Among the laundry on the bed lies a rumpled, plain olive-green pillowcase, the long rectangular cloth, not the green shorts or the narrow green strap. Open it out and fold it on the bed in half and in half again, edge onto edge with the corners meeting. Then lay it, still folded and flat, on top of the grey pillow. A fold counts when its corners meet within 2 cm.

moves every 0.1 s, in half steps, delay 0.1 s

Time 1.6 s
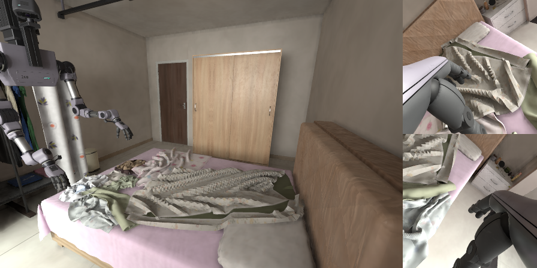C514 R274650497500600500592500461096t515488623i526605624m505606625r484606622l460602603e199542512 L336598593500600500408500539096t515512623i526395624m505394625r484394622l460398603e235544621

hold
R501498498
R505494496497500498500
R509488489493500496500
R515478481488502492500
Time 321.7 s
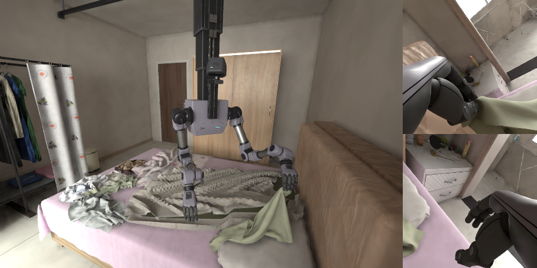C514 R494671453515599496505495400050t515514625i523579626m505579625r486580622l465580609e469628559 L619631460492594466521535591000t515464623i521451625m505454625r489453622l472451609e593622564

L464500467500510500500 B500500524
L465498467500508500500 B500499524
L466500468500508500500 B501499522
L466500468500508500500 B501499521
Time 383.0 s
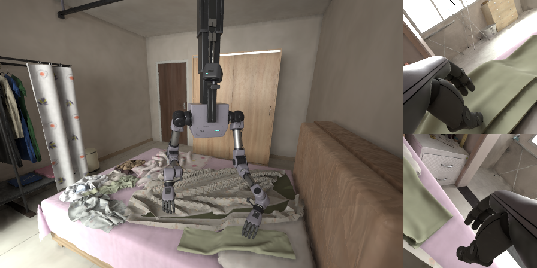C514 R457681479508600496509495401040t515519624i523574625m505574625r487575621l466575609e441630586 L568703456471594483552531580040t515480624i523426626m505425625r487425621l466424609e575632552

hold
L500502500t501500500
L499502498
hold
L498502501
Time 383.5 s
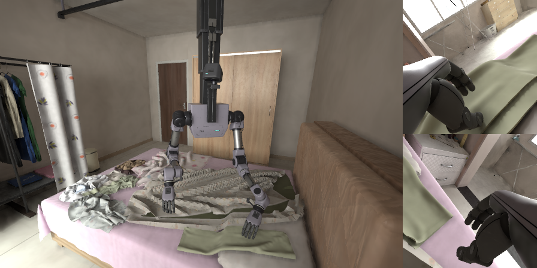C514 R457681479508600495509495401040t515519624i523574625m505574625r487575621l466575609e441630586 L568703455471594483552531580040t515481624i523426626m505425625r487425621l466424609e575632552

L501502508
L502502516t500501501
L504504520
L504504520
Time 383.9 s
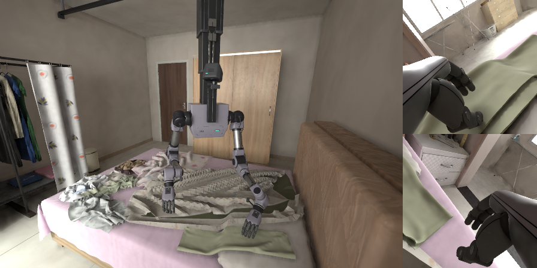C514 R457681479508600496509495401040t515519624i523574625m505574625r487575621l466575609e441630586 L569703458471594482552531580038t516479624i523426626m505425625r487425621l466424609e575633554

L504504520
L502506523t499504501
L504506522t499505501
L504506522t499507501
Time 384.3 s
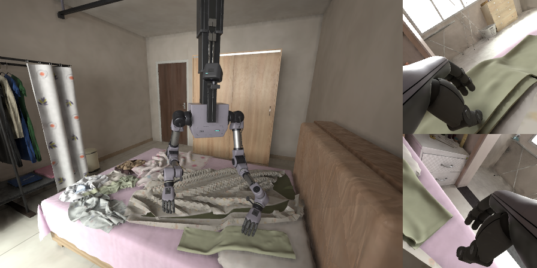C514 R457681479508600495509495401040t515519624i523574625m505574625r487575621l466575609e441630586 L569703461471594482552531580036t515476624i523426626m505425625r487425621l466424609e575634557

hold
L501506508t499510500
Lt499510500
Lt499511500
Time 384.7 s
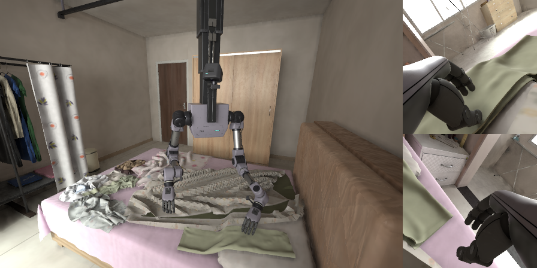C514 R457681479508600495509495401040t515519624i523574625m505574625r487575621l466575609e441630586 L570703463471594482552531580037t515477624i523426626m505425625r487425621l466424609e575634560

L500506506
Lt500511501
hold
L501496502
L500484504t500510501
